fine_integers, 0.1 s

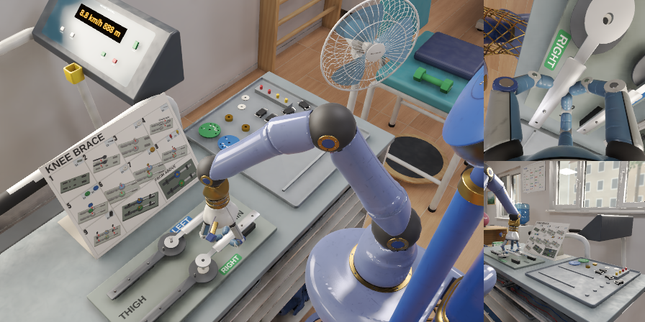R 417 200 65, -15 -1 -99, 99 -3 -15, 21, tips 0 -26 134, 11 10 129, -10 10 130. Base. Camera -87 742 1138, 44 -53 -72, -76 -65 1
41711,19982,6457,-21806,-21166,1734,2082,0,-2624,13353,1070,1005,12886,-1009,1015,12955,0,0,0

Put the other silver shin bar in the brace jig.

41743,20179,6016,-21819,-21150,1699,588,0,-1559,12762,740,453,12589,-623,349,12600,3,-8,-5
